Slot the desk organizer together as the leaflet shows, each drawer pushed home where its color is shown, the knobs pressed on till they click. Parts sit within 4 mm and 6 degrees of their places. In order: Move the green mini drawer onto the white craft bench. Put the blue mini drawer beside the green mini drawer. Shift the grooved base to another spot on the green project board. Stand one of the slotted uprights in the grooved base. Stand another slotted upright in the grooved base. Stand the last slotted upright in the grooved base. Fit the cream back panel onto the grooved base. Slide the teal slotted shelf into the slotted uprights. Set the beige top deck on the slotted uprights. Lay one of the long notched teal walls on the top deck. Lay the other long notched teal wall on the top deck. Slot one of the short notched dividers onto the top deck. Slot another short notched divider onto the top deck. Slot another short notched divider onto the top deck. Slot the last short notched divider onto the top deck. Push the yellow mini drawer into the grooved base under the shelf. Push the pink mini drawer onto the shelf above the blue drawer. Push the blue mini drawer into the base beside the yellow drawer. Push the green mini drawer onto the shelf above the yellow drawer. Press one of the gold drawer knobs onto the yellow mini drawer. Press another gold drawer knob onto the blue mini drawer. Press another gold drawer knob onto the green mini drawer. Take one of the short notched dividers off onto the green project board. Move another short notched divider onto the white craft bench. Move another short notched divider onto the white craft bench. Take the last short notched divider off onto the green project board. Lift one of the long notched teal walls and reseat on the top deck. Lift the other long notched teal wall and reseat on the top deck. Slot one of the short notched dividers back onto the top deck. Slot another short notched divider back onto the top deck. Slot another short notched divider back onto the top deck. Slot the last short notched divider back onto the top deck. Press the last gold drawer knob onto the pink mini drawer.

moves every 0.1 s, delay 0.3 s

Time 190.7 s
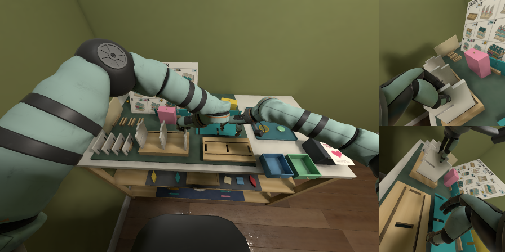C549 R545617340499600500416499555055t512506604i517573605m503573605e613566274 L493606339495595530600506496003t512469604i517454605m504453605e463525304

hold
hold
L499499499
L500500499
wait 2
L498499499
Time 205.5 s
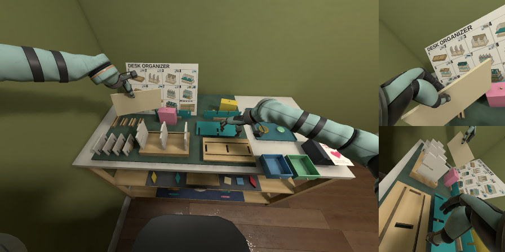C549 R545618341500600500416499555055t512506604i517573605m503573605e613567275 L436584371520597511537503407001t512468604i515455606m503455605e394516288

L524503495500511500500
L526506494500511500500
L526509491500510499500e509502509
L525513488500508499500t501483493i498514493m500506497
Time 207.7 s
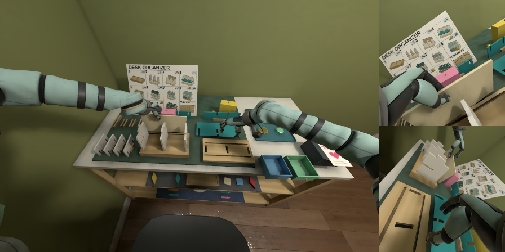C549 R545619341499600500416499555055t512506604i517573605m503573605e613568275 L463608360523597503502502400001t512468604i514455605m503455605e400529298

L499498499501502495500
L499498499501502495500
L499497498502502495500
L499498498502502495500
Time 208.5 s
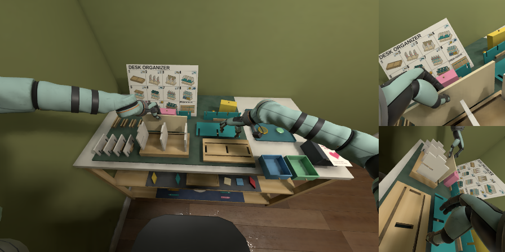C549 R545619341499600500416499555055t512506604i517573605m503573605e613568275 L463608360533594504498505400001t511468604i514455605m503455605e396532296

L500501494503503499500
L501500495502502499500
L500500496501502499500
hold
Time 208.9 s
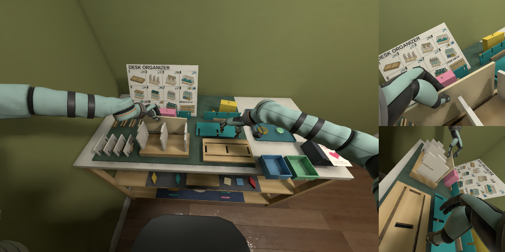C549 R545619341499600500416499555055t512506604i517573605m503573605e613568275 L463608358536593506493509401001t511468604i514455605m503455605e392534294

Li502515494
L500498499
Lt501483494i500514495m500505498
Li495508497
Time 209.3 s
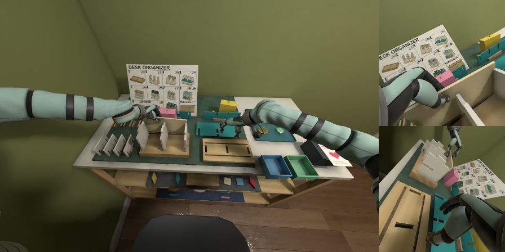C549 R545619342499600500416499555055t512506604i517573605m503573605e613568275 L463609357538592506490511401001t511468604i514455605m503455605e391536293

hold
Lt502481493i496509496
L500498499499499501500t503482493i497511495
L500498500498498501500
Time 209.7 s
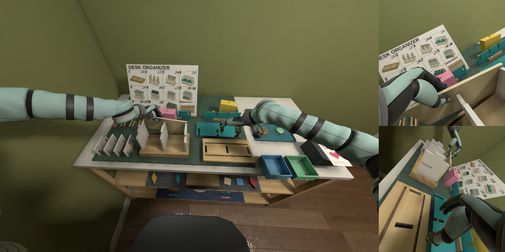C549 R545619341499600500416499555055t512506604i517573605m503573605e613568275 L463609357538592506491511401001t510469604i520457606m503454605e391536293

L500497500498498502500
L500497499498498502500t505483493i500513494m501506497
L500497499497497502500
L500497499496497503500
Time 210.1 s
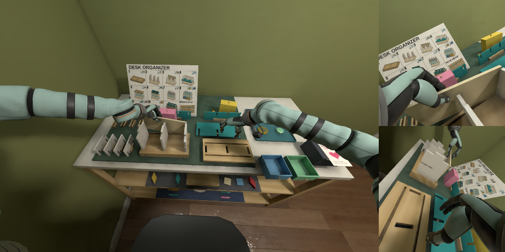C549 R545619342500600500416499555055t512506604i517573605m503573605e613568275 L463609358536593505492509401001t509468604i516456606m503454606e392535294

L500498499497497503500i498510496
L501497500497497502500
L500497500497497502500
L499496500497497503500
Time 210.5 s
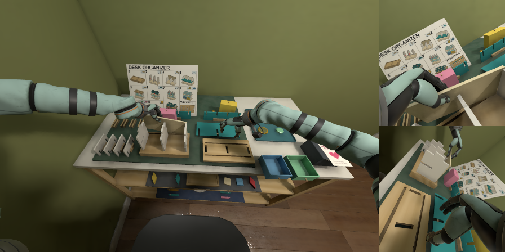C549 R545619341500600500416499555055t512506604i517573605m503573605e613568275 L463608358533595502496504400001t510469604i520457605m504454605e394532295

L499497499497497503500t505482493i497511495
L500497499497498502500e510492504
L500498500497498502500e510492504
L500497500498498502500e508497504
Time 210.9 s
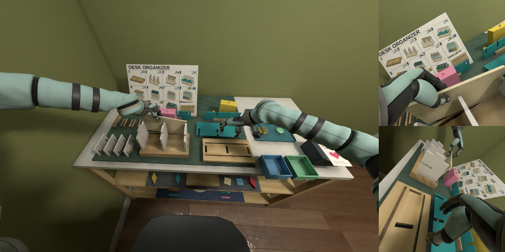C549 R545619341499600500416499555055t512506604i517573605m503573605e613568275 L463608358529596499501499400001t510468604i519456606m504454605e397530296

L501497500498498502500
Lt506482493i499512495m500507497
hold
hold
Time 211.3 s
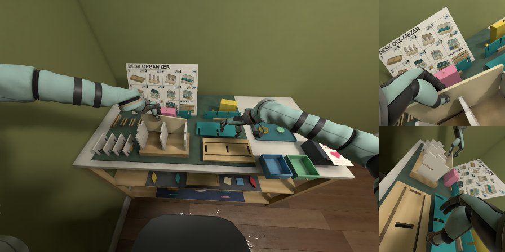C549 R545618341499600500416499555055t512506604i517573605m503573605e613567275 L463607358526596496504495400001t510468604i518456606m504454605e400526297

hold
L499499498501500499500
L499500497502499499500
L499500497502499500500
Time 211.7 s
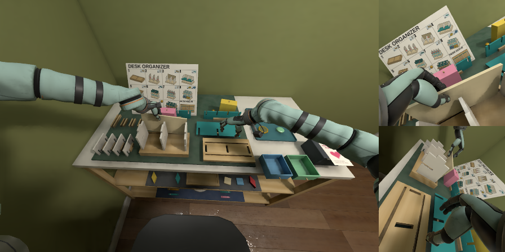C549 R545618341499600500416499555055t512506604i517573605m503573605e613567275 L463607358526597496505494400001t511468604i518456606m503454606e401525297

L499501496503499500500t507482493
L500501496504498500500
L500501496505498499500
L500501497504499499500
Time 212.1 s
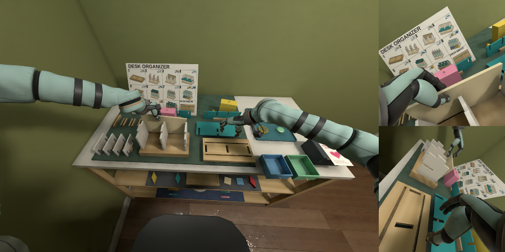C549 R545618341499600500416499555055t512506604i517573605m503573605e613567275 L462607357526597499506497400001t511468604i518456606m503454606e400526297

L500502497
L501502498501500500500
L501501499
L500501499500500499500
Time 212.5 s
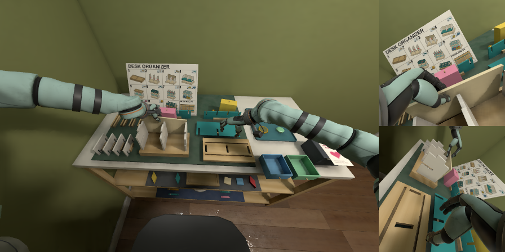C549 R545618341499600500416499555055t512506604i517573605m503573605e613567275 L463608357527596505508503400001t512469604i518456606m503454606e398528297

hold
hold
hold
hold
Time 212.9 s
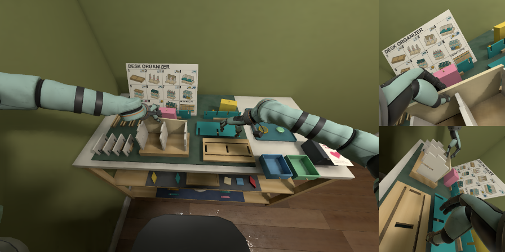C549 R545618341499600500416499555055t512506604i517573605m503573605e613567275 L463610356528596505508503400001t512469604i518456606m503454606e398530297

L501499498501499499500
L501500498501499498500
L502500498501500498500
L502500498501500497500
L501501497501500497500
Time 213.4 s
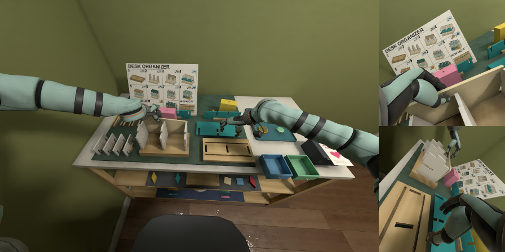C549 R545618341499600500416499555055t512506604i517573605m503573605e613567275 L463610356529596506508504400001t512469604i518456606m503454606e398530297

L499501498501500497500t508482493m500507496
L498501498500500497500
L498501499500500497500
L498501500500499497500
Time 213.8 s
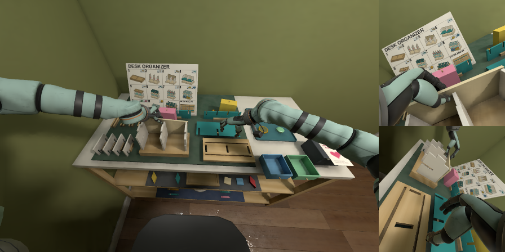C549 R545618341499600500416499555055t512506604i517573605m503573605e613567275 L464611356533594507508505400001t512469604i518456606m503454606e397532297

L498502499
L498502498500500499500
L498502498500500499500
L499503499500500499500
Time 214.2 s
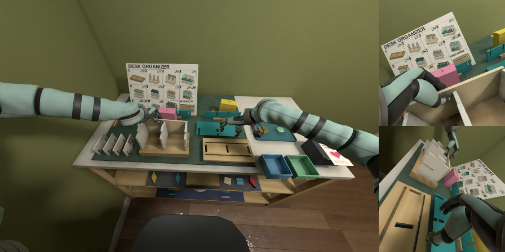C549 R545618341499600500416499555055t512506604i517573605m503573605e613567275 L463612356536593507509504400001t512469604i518456606m502454605e395534296

L500498499500500500500
L500498499
hold
hold
